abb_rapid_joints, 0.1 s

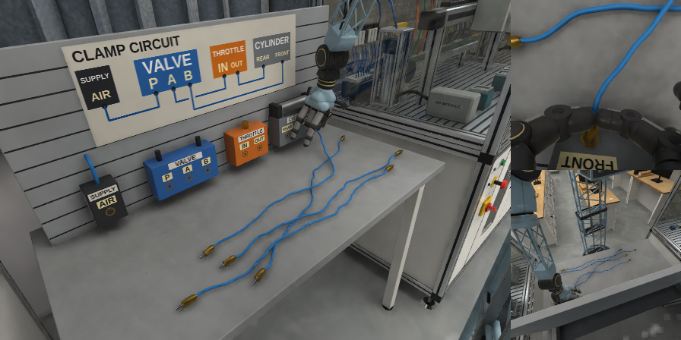R joints 64 90 20 69 -36 18 -114, 553 -575 71, 19 -3 -98, 13 99 0, 0, tips 0 -13 159, 30 94 176, 0 8 161, -30 95 176. Torso joints 940. Base. Camera 60 429 555, 54 -67 -51, -80 -59 -6
MoveAbsJ [64.5,90.4,19.6,68.9,-36.2,17.7,-113.9], vmax, fine, tool0;
g_MoveTo 0.0;
Set_thumb [0.0,-13.0,159.0];
Set_index [30.3,93.9,176.4];
Set_middle [0.0,8.3,161.3];
Set_ring [-30.3,94.5,176.4];
Set_torso [939.8];
Set_base [0.0,0.0,0.0];

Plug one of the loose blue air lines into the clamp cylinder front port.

MoveAbsJ [64.7,90.5,19.6,69.0,-36.2,17.7,-114.0], vmax, fine, tool0;
Set_thumb [0.0,-8.0,154.0];
Set_index [30.3,101.9,172.4];
Set_middle [0.0,-0.7,154.3];
Set_ring [-30.3,102.5,172.4];
Set_base [-0.2,0.0,0.0];
